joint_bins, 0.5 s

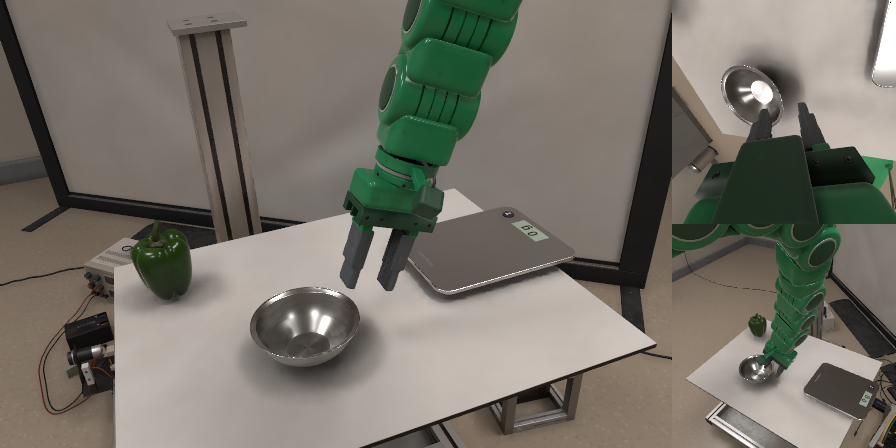R joints -23 20 25 25 -8 6 -14, 606 142 85, 0 35 -93, 0 -93 -35, 40. Camera 93 336 465, 83 -26 -49, -33 -94 -7

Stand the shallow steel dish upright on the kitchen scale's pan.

98 134 145 121 137 130 111 108
